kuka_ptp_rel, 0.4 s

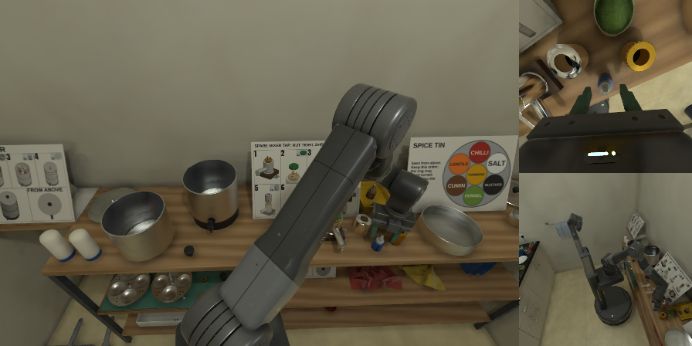R joints 61 56 73 0 51 -27, 278 -539 848, 0 0 -100, -57 -82 0, 53. Torso joints 480. Base. Camera -87 -23 1531, 74 -18 -65, -24 -97 0

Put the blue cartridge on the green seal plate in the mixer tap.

PTP_REL {A1 0.02, A2 3.57, A3 -0.04, A4 -0.02, A5 -3.55, A6 0.00}
